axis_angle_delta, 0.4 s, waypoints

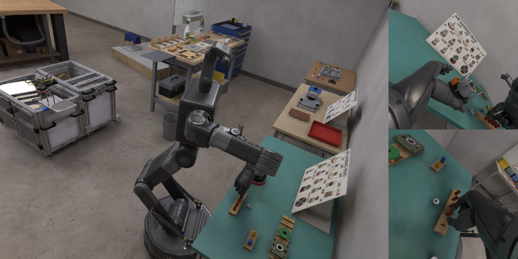R 309 -180 869, 0 0 -100, -32 -95 0, 7, tips 15 32 124, 16 62 125, 6 44 74, -10 41 66, -22 39 60. L 362 112 903, 19 -98 -9, -98 -19 0, 96, tips 15 12 123, 21 -106 124, 4 -106 125, -13 -107 122, -28 -104 102. Base. Camera 105 -1127 1840, -9 82 -56, 97 21 14

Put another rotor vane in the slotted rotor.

right position: 0.0 0.0 0.0; rotation: 0.80 -0.57 0.19 0.1; gripper: 0.0; thumb: 0.0 0.5 0.0; index: 0.0 -0.6 0.0; middle: 0.0 0.0 -0.1; ring: 0.0 0.0 0.0; little: 0.0 0.0 0.0
left position: 0.0 0.0 0.0
base: 0.0 0.0 0.0
